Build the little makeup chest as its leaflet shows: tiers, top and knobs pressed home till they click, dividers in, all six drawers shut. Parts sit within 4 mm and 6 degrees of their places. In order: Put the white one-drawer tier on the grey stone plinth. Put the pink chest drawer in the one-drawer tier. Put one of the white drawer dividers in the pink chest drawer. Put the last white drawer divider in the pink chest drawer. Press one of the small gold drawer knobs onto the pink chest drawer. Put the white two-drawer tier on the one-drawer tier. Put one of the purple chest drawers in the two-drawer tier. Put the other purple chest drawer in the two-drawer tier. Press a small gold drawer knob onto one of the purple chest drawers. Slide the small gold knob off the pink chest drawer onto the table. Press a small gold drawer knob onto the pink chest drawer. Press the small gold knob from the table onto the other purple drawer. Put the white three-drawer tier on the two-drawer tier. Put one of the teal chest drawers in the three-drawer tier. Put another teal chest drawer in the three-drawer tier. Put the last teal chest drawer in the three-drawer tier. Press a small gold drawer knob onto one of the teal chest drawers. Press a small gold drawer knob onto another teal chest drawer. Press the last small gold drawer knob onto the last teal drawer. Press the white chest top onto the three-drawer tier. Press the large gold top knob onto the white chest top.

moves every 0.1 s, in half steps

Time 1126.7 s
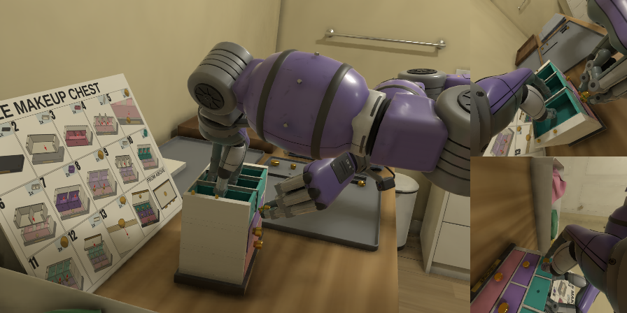C519 R521574411418555518478500402003t515533624i516557626m507545562r490543556e600539491 L503573422488599502479500402024t515473624i521434625m504434625r488433622e567531371

hold
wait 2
R498500501
R496502501
R496502501
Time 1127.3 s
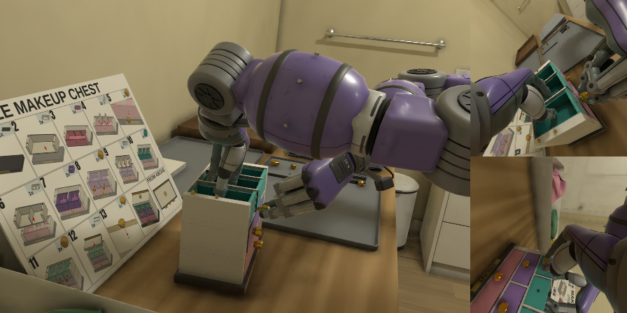C519 R520574411418555518478499402003t515533624i516557626m507545562r490543556e600539491 L503573422488599503479500402024t515473624i521434625m504434625r488433622e567531371

R496502501
R496502501
R496500501
hold
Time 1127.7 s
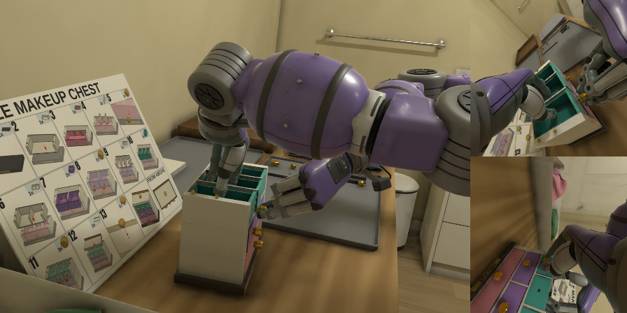C519 R519574411419555518478499402003t515533624i516557626m507545562r490543556e600539490 L503573422488599503479500402024t515473624i521434625m504434625r488433622e567531371

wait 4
R498500500
hold
R499500498
R497500497
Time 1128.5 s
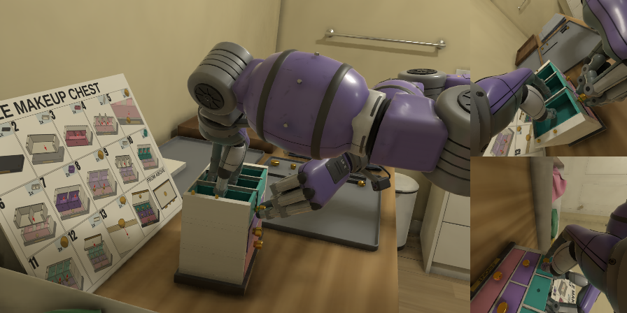C519 R519574411418555518478499402003t515533624i516557626m507545562r490543556e600539490 L503573422488599503479500402024t515473624i521434625m504434625r488433622e567531371

hold
hold
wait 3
R500500502
hold
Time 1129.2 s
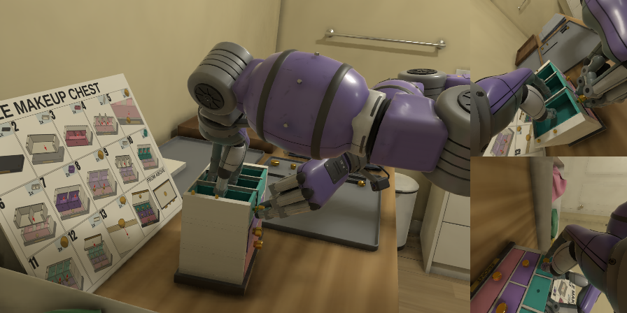C519 R519574411418555518478499402003t515533624i516557626m507545562r490543556e600539490 L503573422488599503479500402024t515473624i521434625m504434625r488433622e567531371

R500500502
R498500501
hold
R498500500
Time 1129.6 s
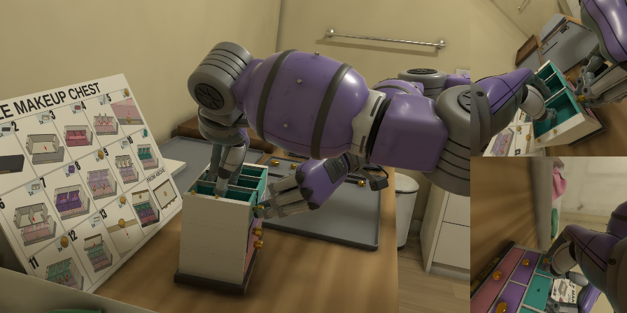C519 R518574411418555518478499402003t515533624i516557626m507545562r490543556e600539490 L503573422488599503479500402024t515473624i521434625m504434625r488433622e567531371

R498500500
hold
R498500500
R498500501
R498500501
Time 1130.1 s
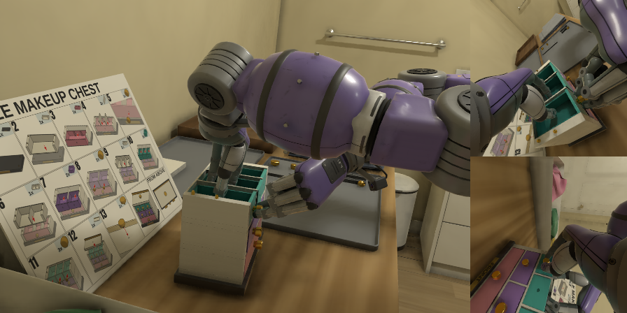C519 R518574411418555518478499402003t516533624i516557625m507545562r490543556e600539490 L503573422488599503479500402024t515473624i521434625m504434625r488433622e567531371

hold
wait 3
Lt500495500i500504500m500505500r500505500
hold
Lt500495500i500504500r500505500
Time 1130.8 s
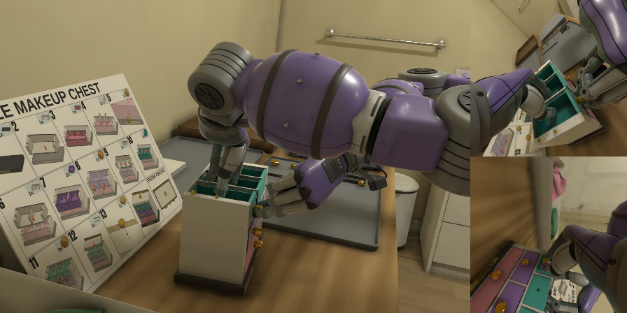C519 R518574411418555518478499402003t516533624i516557625m507545562r490543556e600538490 L503573422488599503479500402016t515469624i521437625m504438625r488437622e567531371

Lt500496500i500504500m500505500r500505500
Lt500496500i500504500r500505500
Lt500496500i500504500m500505500r500505500
Lt500501500i500504500m500505500r500505500
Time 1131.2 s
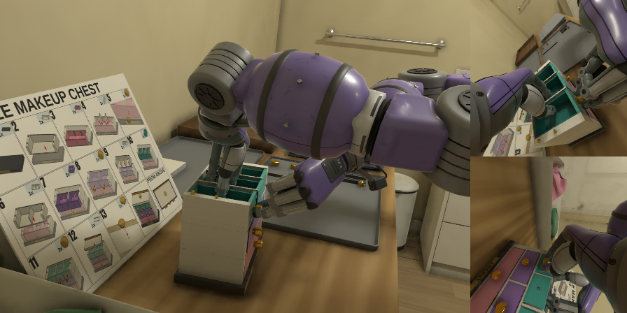C519 R518574412418555518478499402003t516533624i516557625m507545562r490543556e600538490 L503573422488599503479500402009t515466625i521442625m504442625r488443622e567531371

Lt500501500i500504500m500503500r500503500
Li500505500m500499500r500500499
hold
Lt501494498i500502499m500503499r500501499
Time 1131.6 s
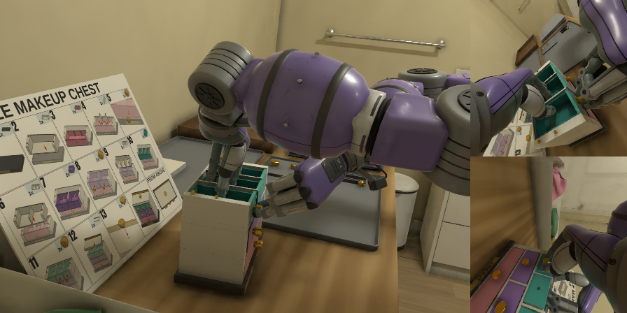C519 R518574412418555518478499402003t516533624i516557625m507545562r490543556e600538490 L503573423488599503479500402009t515467625i521444626m504442626r488443621e567531372

Lt501488496i500505497m500505498r500501500
Lt502483495i499509496m500507498
Lt501484495i499510496r500502499
Lm501506497r500503499
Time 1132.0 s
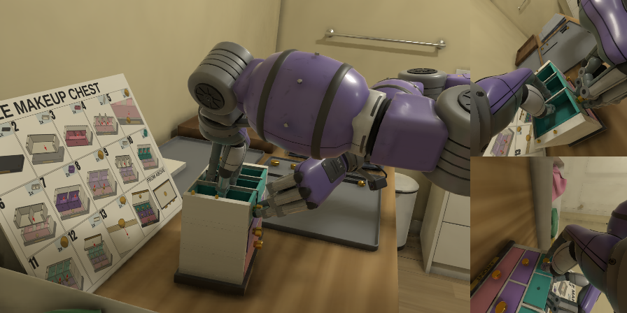C519 R518574412418555518478499402003t516532624i516557625m507545562r490543556e600538490 L503573422488599503479500402004t515463624i521445625m504444625r487444621e567531372

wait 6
Lr501503499
hold
hold
Lr500503499
hold
Li500509497
hold
hold
hold
Li499509496r500504498
hold
Lm500506497
Lr501503499
hold
hold
hold
hold
Li500508497
Rt502514496i502489496
Lt501486495
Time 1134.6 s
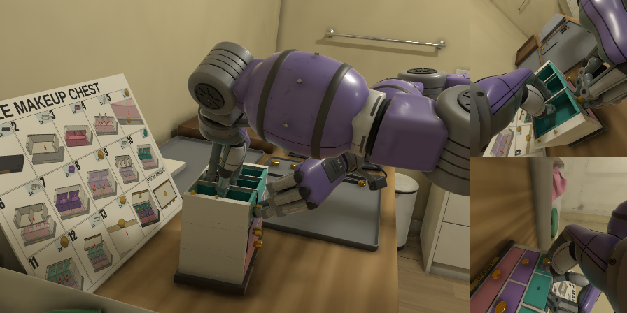C519 R518574412418555518478499402003t516533624i516557625m507545562r490543556e600538490 L503573422488599503479500402004t515464624i521445625m504444625r488444621e567531372

Li499508497
hold
hold
Lr500504498
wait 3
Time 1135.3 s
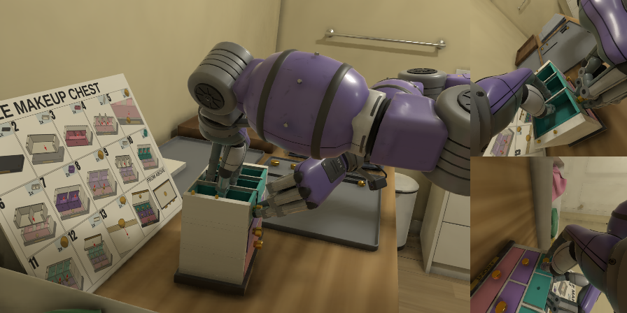C519 R518574412418555518478499402003t516533624i516557626m507545562r490543556e600538490 L503573422488599503479500402004t515464624i521445625m504444625r487444621e567531372

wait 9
Lm501507497
Rt500513496i502488496
hold
hold
R496500499 L500502498
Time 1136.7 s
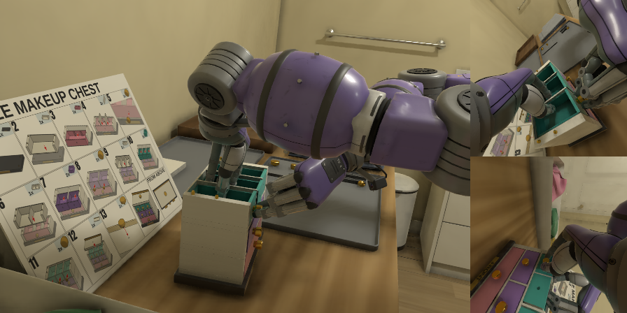C519 R518574412418555518478499402003t516533624i516557626m507545562r490543556e600538490 L503573422488599503479500402004t515464624i521445625m505444625r487444621e567531372

L500504498
R494500501 L499506498
R492500500 L498508500
hold
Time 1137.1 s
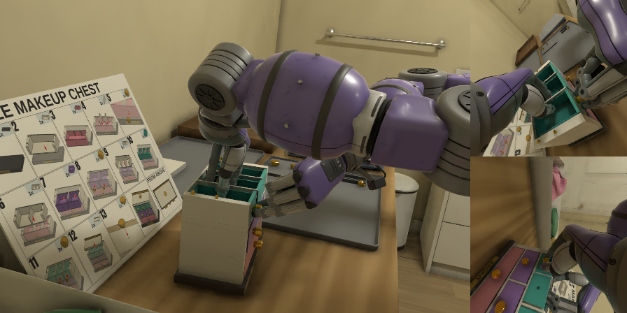C519 R518574412418555518478499402003t516532624i516556626m507545562r490543556e600538489 L503573423488599503479500402004t515464624i521445625m505445625r487444621e567531372

Li499507497m500506497
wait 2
R493502503 L500508498i500507498
R491502502 L500510498
R491502504 L500512498
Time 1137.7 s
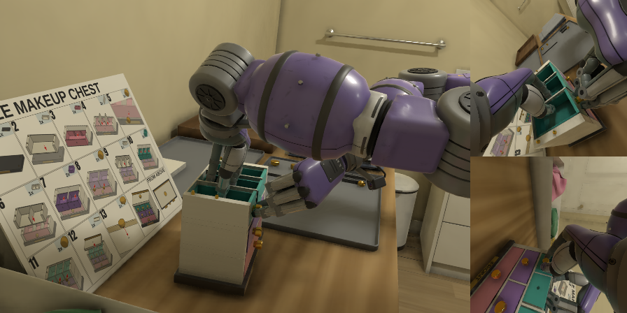C519 R517574412418555518478499402003t516532624i517556626m507545562r490543556e600538490 L503573422488599503479500402004t514464624i521445625m504445625r487444621e567532371

L502514499
hold
Lt503485495
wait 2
R489502504t501521493i503483493m500500501 L502514499t504480493i499510496m500508497r501505498
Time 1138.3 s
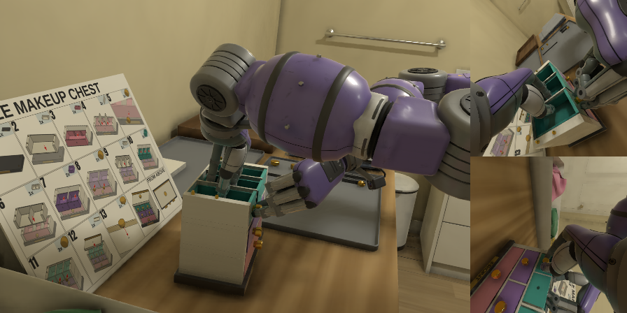C519 R517574412418555518478499402003t516532624i517556626m507545562r490543556e600538490 L503574422487599503479500402004t514464624i521445625m504445625r487445621e567532370

R488502506t501525490i503479490 Lt504479492
R487502505 L505516497
R487504505i501478490 Li500510496m501508496
Lt505479492
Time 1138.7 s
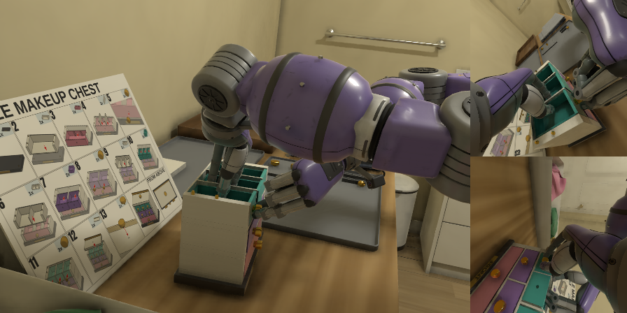C519 R517574412419555518478499402002t518533624i521556626m507545563r490543556e600538490 L503574422487599503479500402004t513464624i520445625m503445625r488445621e567532369

L502516499t506479492
hold
hold
R486502507 L505516497
R484502507 L505518497t507479492
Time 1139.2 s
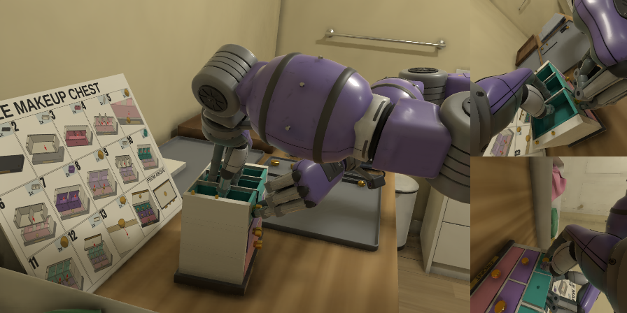C519 R517574412419555518478499402002t517533624i518556626m507545563r490543556e600538490 L503574422487599503479500402004t513464624i520445625m504445625r488445621e567533369

L505518497
R482502508 L505518497
hold
Rt501523491i503476489m500500499 Lt505478491i500512495m500507497r500501500
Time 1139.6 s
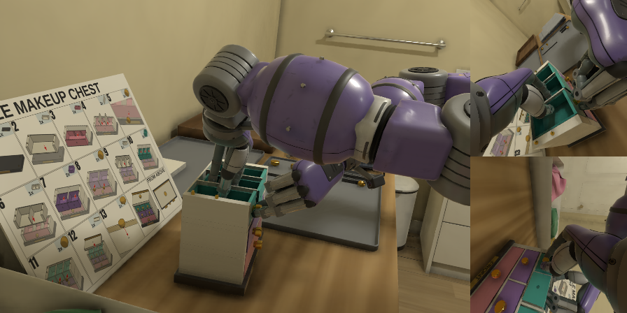C519 R517574412419556517478499402002t517533624i518556626m507545563r490543556e600538490 L504574422487599503479500402004t512464624i520445625m504445625r488445621e567533368

L505518497
hold
Lr500503499
hold
R484500509 L502518499t507478492
R486500507 L500516498
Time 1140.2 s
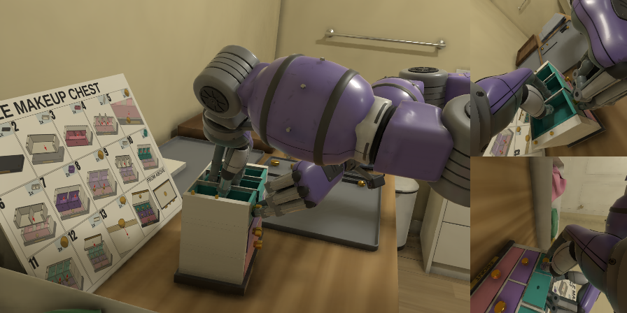C519 R517574412419556517479499402003t517533624i517556625m507545562r490543556e600538490 L504574422487599503480500402003t511463623i522445625m503445625r487444621e567533368

R488502507
R488502506e498494500 L500514500
R490502506 L498512500t507478491
R491500504 L498512500499502498500
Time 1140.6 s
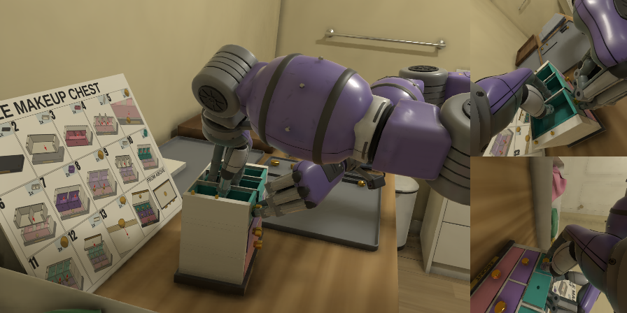C519 R517574412419555518478499402003t516533624i516556625m507545562r490543556e599537490 L504574422487599503479500402004t512463624i522445625m503445625r487444621e567533369

R491500504 L498512500t506478491r501503499
hold
hold
R493502503t501522492i504478490 L498510500t505480492i498512495
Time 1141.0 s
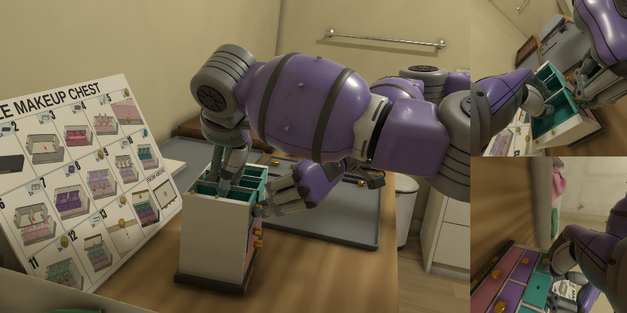C519 R517574412419555518478499402003t516533624i516556625m507545562r490543556e599537490 L504574422488599503479500402003t512463623i522445625m503445625r488444621e567532370

Rt501520493i503480491 L496508499t505482493i498511495m501507497
R496502501t501518494i503482492 Lt505484494i499510496m501506497
R498502500t501517495i501483493 L496506499t504485495i500509497r500502499
Rt500516495 Lt504486495m500505498
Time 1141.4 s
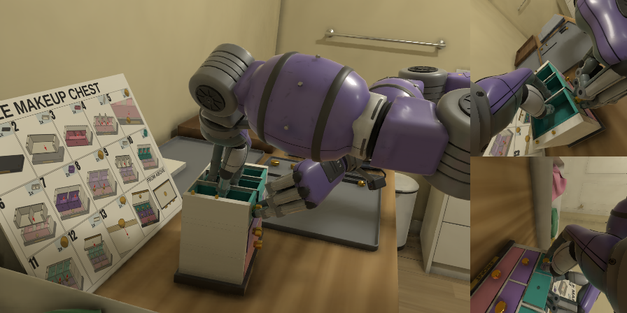C519 R518574412418555518478499402003t516532624i517556625m507545562r490543556e599538490 L503574422488599503478500402004t513463624i522445625m504444625r488444621e567532371

Ri502485494 L496506499t503486496
Rt502516495 Lt503487496i499509496
hold
Rt502515495 Lt503487496i499508497
hold
R498502500 Lt502488496
R500502500
R500500500t502515496i501486495
R500500500
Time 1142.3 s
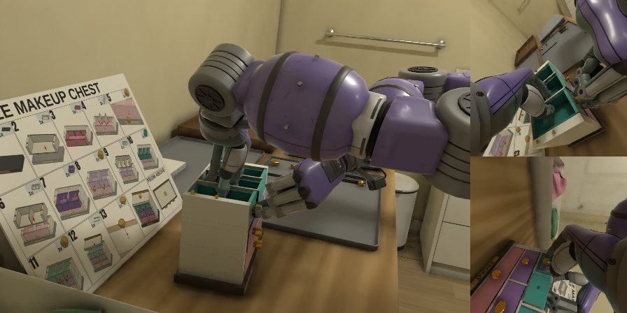C519 R518574412418555518478499402003t516532624i516556626m507545562r490543556e599538490 L503574422488599503478500402004t513464624i522445625m504444625r488444621e567532371

hold
hold
R500500498
hold
hold
R502500499 Lt501488496
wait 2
R498500500 L496502499
R496502499 L494500499
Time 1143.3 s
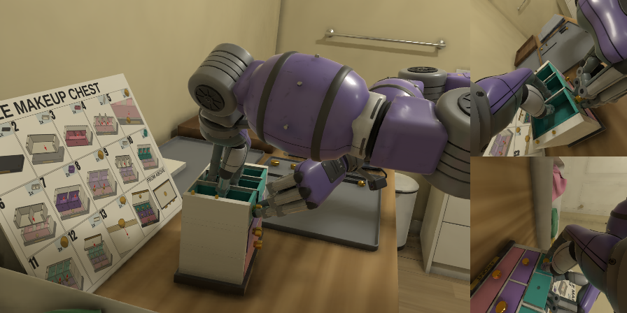C519 R518574412418555518478499402003t515533624i516557626m507545562r490543556e600538490 L503574422488599503478500402004t513464624i522444625m504444625r488444621e567532371

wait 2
Lt500488496
hold
Rt503511497i502489496 Lt499491497i499507497m501505498r500502499
Rt501504499i501496499 L496500499t500497499i500502499m500502499r500501500
Rt500499500i500501500 Lt500501500i500499500m500499500r500499500
Rt500499500 Lt500501500i500499500m500499500r500499500
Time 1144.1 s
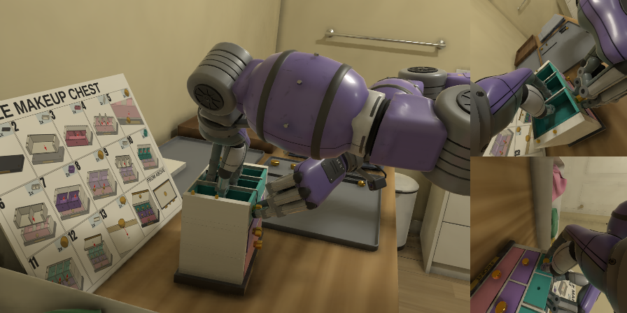C519 R518574412418555518478499402004t516531625i516557626m507545562r490543556e600538490 L503573422488599502478500402006t514464624i522443625m504444626r487443621e567531372

Rt500498500i499502500 L498500500t500502500i500499500m500498500r500498500
Rt500498500i499502500 Lt500503500i500498500m500498500r500498500
Rt500495500i499507500m500500502r500499502 Lt500506500i500493499m500493499r500494500
Rt499491500i499510500r500499505 Lt500507500i500491499m500492499r500492500
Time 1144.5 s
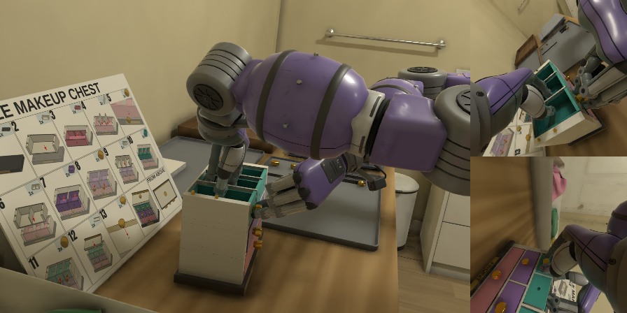C519 R518574412418555518478499402009t516529625i516560626m507545563r490543556e599538490 L503573422488599502479500402013t514468624i522440625m504439626r487440622e567531372

Rt499491499i499510499m500500505r500499505 Li499494500
Rt499493499i499508499m500499508r500499505 Lt501502500
Ri500506500r500499505
Ri500502500m500501504r500498504
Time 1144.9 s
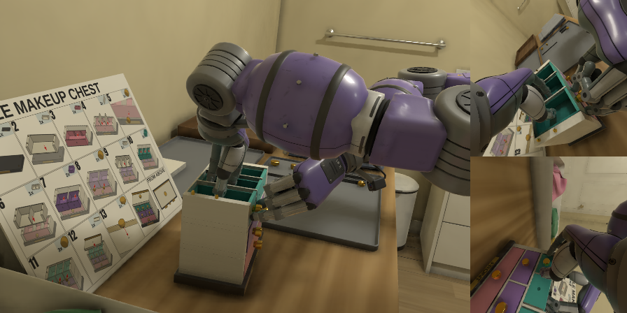C519 R518575412418555518478499402019t515522623i515569625m507544570r490542563e599538490 L503573422488599503479500402024t515472624i521434625m504433625r487433622e567531372

R506500501t500501500i501500500m500500504r500499503
R511500498t501517497i502485496m500499501r500499500 Lm500501500
R517500496t503533490i504471489m500499497r500500497
R522500495t504537486i505467485m500500497
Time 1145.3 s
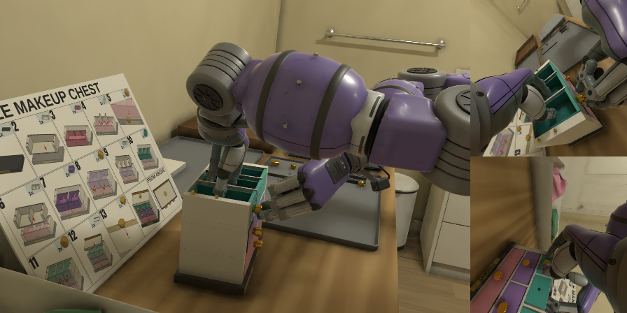C519 R520575411418555518478499402000t516537621i517554621m507543572r490540564e600538490 L503573422488599503478500402024t515472624i521434625m504434625r487433622e567531372

R525500500498502500500t499490503i498511504m499500502r500500502
R522500509495506497500t499484505i498518506m499500502
R524498520487512495500m500500502
R524496528481518494500i499508502m500500502
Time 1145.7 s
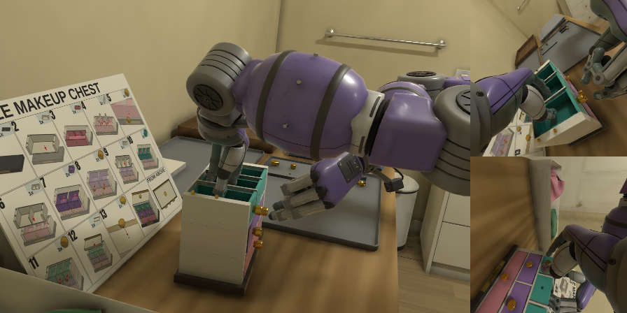C519 R525574413420557519474495404012t515528624i516566625m506544573r490540566e602541494 L503573422488599503478500402024t515472624i521434625m504434625r487433622e567531372

R522494538477522493500
R523496542476522490500m500500501
R525498545474524490500
R523496544474524490500e525520533
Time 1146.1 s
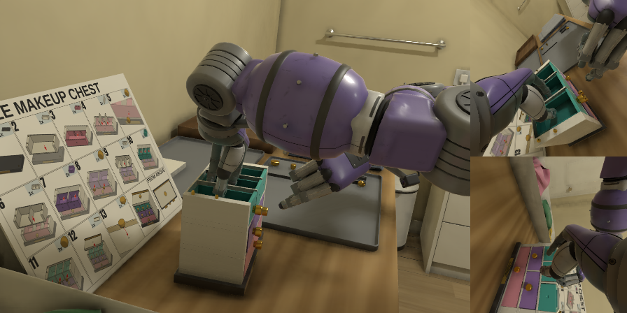C519 R530574422428566520457480412016t515525624i515569625m506543574r490540566e607547501 L503573422488599503478500402024t515472624i521434625m504434625r487433622e567531372

R521498550474524490500
R518498554476524490500
R517502559476524490500
R516502563476524490500
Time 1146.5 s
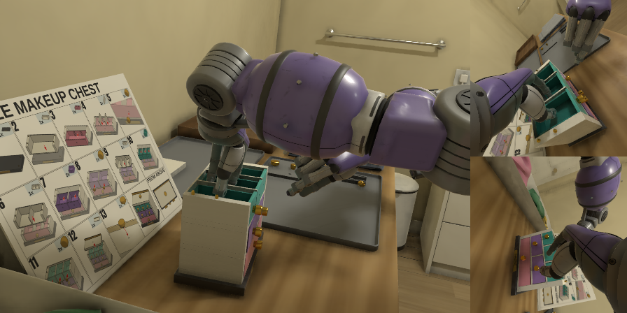C519 R535574433436575519441468426016t515525624i515569625m506543574r490540566e614552509 L503574422488599503478500402024t515472624i521434625m504434625r487433622e567531372

R515504569474524490500e542514542
R512504573474524490500
R509506578475524492500
R508508582475524492500
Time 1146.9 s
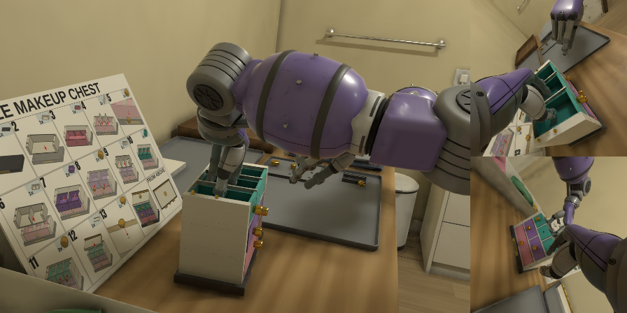C519 R538575448444582514427460445016t515525624i515569625m506543574r490540566e623555518 L503573422488599503478500402024t515472624i521434625m504434625r487433622e567531372

R507508586474524490500e552500543
R510508582476522490500
R509508584476522490500
R509508586474524490500
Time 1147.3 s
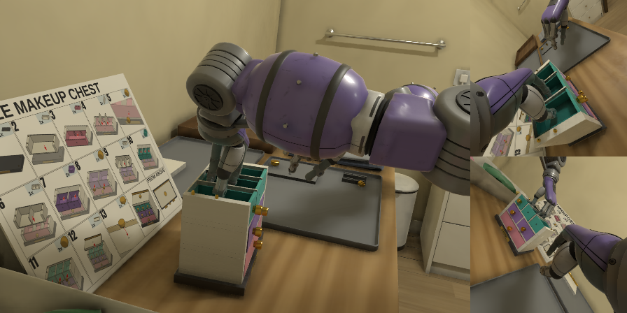C519 R541577466452588506416457466016t515525624i515569625m506543574r490540566e635555527 L503573422488599503478500402024t515472624i521434625m504434625r487433622e567531372

R505506583474524490500
R505508583476524490500e545486527
R507508584476524490500
R507508586474524490500
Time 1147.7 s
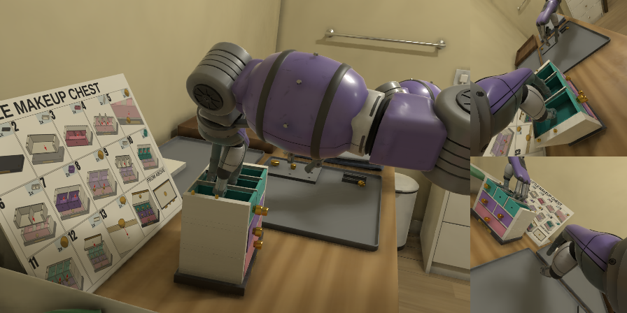C519 R543578484459591497409459490016t515525624i515569625m506543574r490540566e645553532 L503573422488599503478500402024t515472624i521434625m504434625r487433622e567531372

R507510584476522490500
R508510582477522493500
R510514580476522490500
R509516578476522490500
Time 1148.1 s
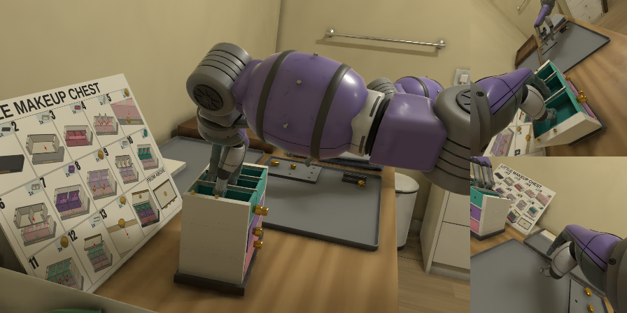C519 R545581501464592486407465513016t515525624i515569625m506543574r490540566e654551536 L503574422488599503478500402024t515472624i521434625m504434625r487433622e567531372

R506518573478522491500
R504520571479522493500e519488508
R505520569479520493500
R507520569479520493500
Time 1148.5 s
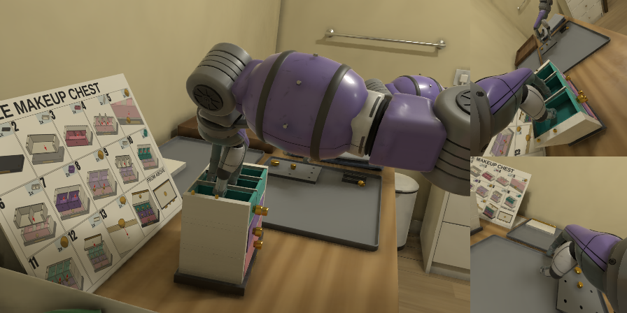C519 R546585517466591476409475532016t515525624i515569625m506543574r490540566e658548538 L503574422488599503478500402024t515472624i521434625m504434625r487433622e567531372

R505520567479520491500
R505522567479520491500
R504522563479518493500
R506522565479520493500
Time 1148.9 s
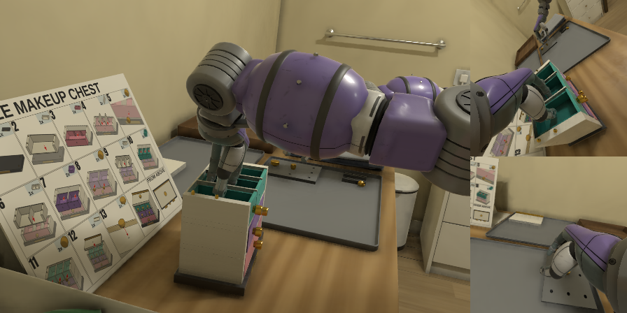C519 R548590530468588466413487548016t515525624i515569625m506543574r490540566e660548538 L503573422488599503478500402024t515472624i521434625m504434625r487433622e567531372

R506520565479520491500
R506522565479518491500
R503518550485514494500
R502512535491510496500
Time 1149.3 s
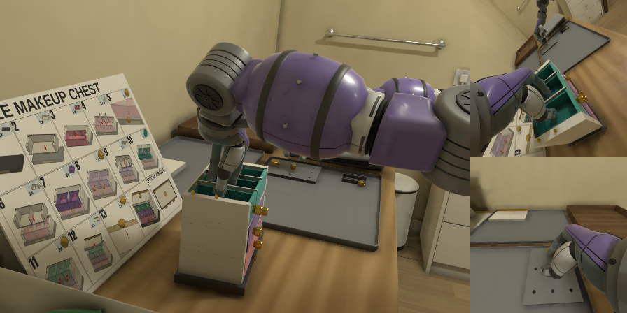C519 R549594543467584458420499560016t515525624i515569625m506543574r490540566e658549537 L503573422488599503478500402024t515472624i521434625m504434625r487433622e567531372

R502506519495506497500
hold
R500500500
hold
hold
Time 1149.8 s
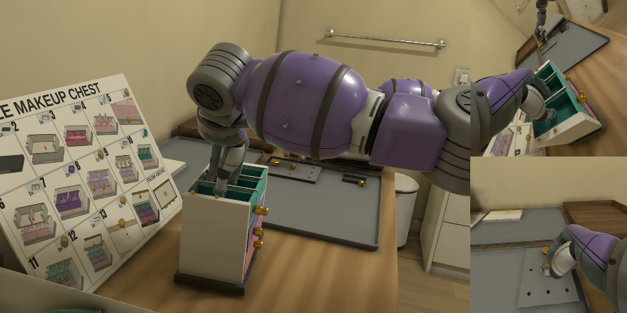C519 R549594545467584456422502562016t515525624i515569625m506543574r490540566e658550537 L503573422488599503478500402024t515472624i521434625m504434625r487433622e567531372

R500506500
R500514500501500502500
R502520499
R502522499
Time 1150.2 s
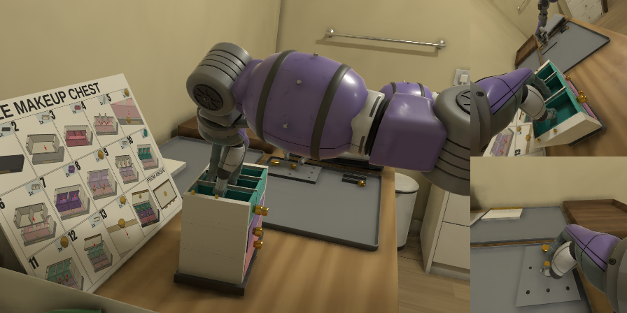C519 R549597545467584457422501562016t515525624i515569625m506543574r490540566e658551537 L503573422488599503478500402024t515472624i521434625m504434625r487433622e567531372

R500516500
R500514500500502500500
R500510500
R500508500
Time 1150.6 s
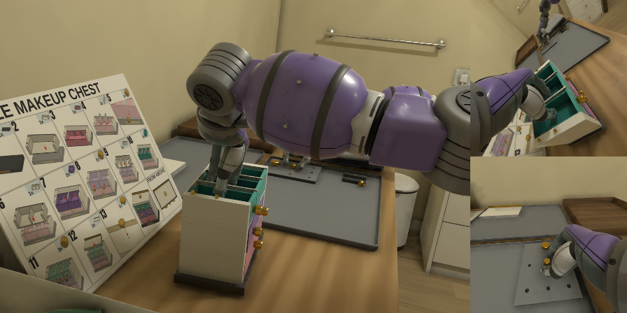C519 R549600545466584457422500563016t515525624i515569625m506543574r490540566e658552537 L503573422488599503478500402024t515472624i521434625m504434625r487433622e567531372

hold
R500504500
hold
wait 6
R500498500
